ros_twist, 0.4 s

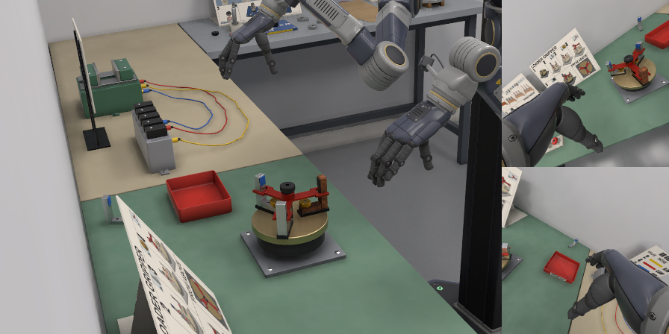R 561 -136 1154, 8 11 -99, 98 -17 6, 96, tips 15 -12 123, 21 106 124, 4 106 125, -13 107 122, -28 104 102. L 480 373 1084, 5 -7 -100, -100 5 -6, 96, tips 15 12 123, 21 -106 124, 4 -106 125, -13 -107 122, -28 -104 102. Base. Camera 1156 1327 1673, -33 -84 -44, -91 40 -8

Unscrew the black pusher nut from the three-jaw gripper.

right_twist: {linear: {x: 0.000, y: 0.000, z: 0.000}, angular: {x: 0.00, y: 0.00, z: 0.00}}
right_gripper: {position: 0.096}
right_thumb: {thumb_x: 0.000, thumb_y: 0.000, thumb_z: 0.000}
right_index: {index_x: 0.000, index_y: 0.000, index_z: 0.000}
right_middle: {middle_x: 0.000, middle_y: 0.000, middle_z: 0.000}
right_ring: {ring_x: 0.000, ring_y: 0.000, ring_z: 0.000}
right_little: {little_x: 0.000, little_y: 0.000, little_z: 0.000}
left_twist: {linear: {x: 0.000, y: 0.000, z: 0.000}, angular: {x: 0.00, y: 0.00, z: 0.00}}
left_gripper: {position: 0.096}
left_thumb: {thumb_x: 0.000, thumb_y: 0.000, thumb_z: 0.000}
left_index: {index_x: 0.000, index_y: 0.000, index_z: 0.000}
left_middle: {middle_x: 0.000, middle_y: 0.000, middle_z: 0.000}
left_ring: {ring_x: 0.000, ring_y: 0.000, ring_z: 0.000}
left_little: {little_x: 0.000, little_y: 0.000, little_z: 0.000}
cmd_vel: {linear: {x: 0.184, y: 0.125}, angular: {z: -0.219}}
